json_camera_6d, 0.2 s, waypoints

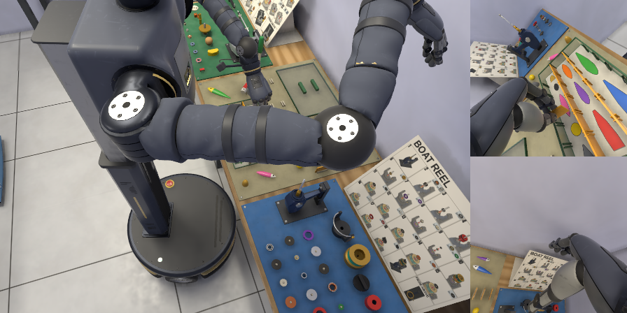R 358 -222 690, -3 53 85, 100 2 2, 96, tips 15 -12 123, 21 106 124, 4 106 125, -13 107 122, -28 104 102. L 81 -177 1187, 13 51 85, -30 -80 53, 0, tips 15 -41 125, 24 -54 125, 7 -54 125, -10 -43 56, -22 -42 51. Base. Camera 1764, 3 -53 -85
{"right": {"position": [0.358, -0.222, 0.690], "rotation": [0.005, -0.849, 0.528, 1.000, 0.019, 0.020], "gripper": 0.096, "thumb": [0.015, -0.012, 0.123], "index": [0.021, 0.106, 0.124], "middle": [0.004, 0.106, 0.125], "ring": [-0.013, 0.107, 0.122], "little": [-0.028, 0.104, 0.102]}, "left": {"position": [0.081, -0.177, 1.187], "rotation": [-0.946, 0.319, -0.052, -0.297, -0.796, 0.526], "gripper": 0.000, "thumb": [0.015, -0.041, 0.125], "index": [0.024, -0.054, 0.125], "middle": [0.007, -0.054, 0.125], "ring": [-0.010, -0.043, 0.056], "little": [-0.022, -0.042, 0.051]}, "base": [0.000, 0.000, 0.000]}

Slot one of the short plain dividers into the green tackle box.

{"right": {"position": [0.358, -0.222, 0.690], "rotation": [0.005, -0.849, 0.528, 1.000, 0.018, 0.019], "gripper": 0.096, "thumb": [0.015, -0.012, 0.123], "index": [0.021, 0.106, 0.124], "middle": [0.004, 0.106, 0.125], "ring": [-0.013, 0.107, 0.122], "little": [-0.028, 0.104, 0.102]}, "left": {"position": [0.081, -0.174, 1.194], "rotation": [-0.951, 0.305, -0.044, -0.281, -0.800, 0.530], "gripper": 0.000, "thumb": [0.016, -0.056, 0.118], "index": [0.022, -0.048, 0.123], "middle": [0.006, -0.046, 0.122], "ring": [-0.010, -0.042, 0.056], "little": [-0.022, -0.042, 0.051]}, "base": [0.000, 0.000, 0.000]}
